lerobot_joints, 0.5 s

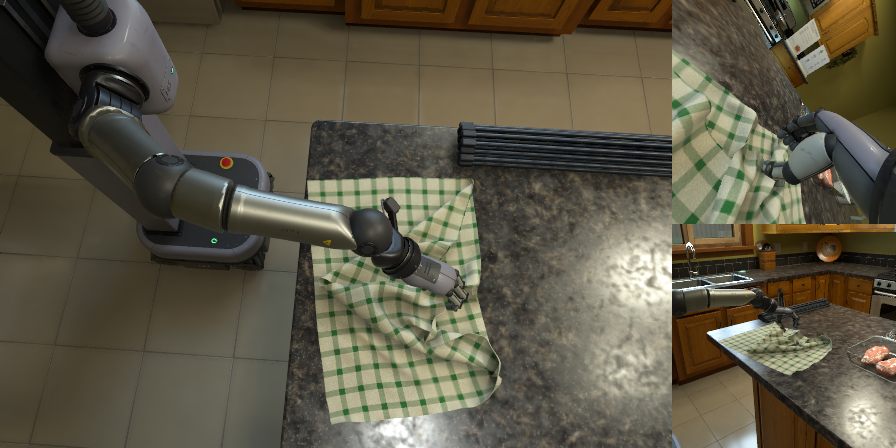R joints 129 40 28 55 -72 -35 23, 679 -420 988, 20 -19 -96, 94 -25 25, 36, tips 13 15 104, 18 64 105, 3 64 105, -11 64 102. Torso joints 661. Camera 519 -581 1767, -2 32 -95, 100 7 0
{"j1.pos": 129.1, "j2.pos": 40.0, "j3.pos": 27.8, "j4.pos": 54.9, "j5.pos": -72.1, "j6.pos": -35.0, "j7.pos": 23.4, "grip.pos": 45, "thumb_x.pos": 12.8, "thumb_y.pos": 15.3, "thumb_z.pos": 104.0, "index_x.pos": 17.6, "index_y.pos": 63.7, "index_z.pos": 105.0, "middle_x.pos": 3.0, "middle_y.pos": 63.9, "middle_z.pos": 104.9, "ring_x.pos": -10.5, "ring_y.pos": 63.8, "ring_z.pos": 102.5, "t1.pos": 660.5}

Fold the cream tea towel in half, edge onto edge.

{"j1.pos": 119.0, "j2.pos": 42.7, "j3.pos": 43.6, "j4.pos": 43.7, "j5.pos": -60.0, "j6.pos": -39.7, "j7.pos": -20.2, "grip.pos": 45, "thumb_x.pos": 13.0, "thumb_y.pos": 14.9, "thumb_z.pos": 104.0, "index_x.pos": 17.6, "index_y.pos": 64.0, "index_z.pos": 105.0, "middle_x.pos": 2.7, "middle_y.pos": 63.6, "middle_z.pos": 105.0, "ring_x.pos": -10.6, "ring_y.pos": 63.6, "ring_z.pos": 102.5, "t1.pos": 660.5}
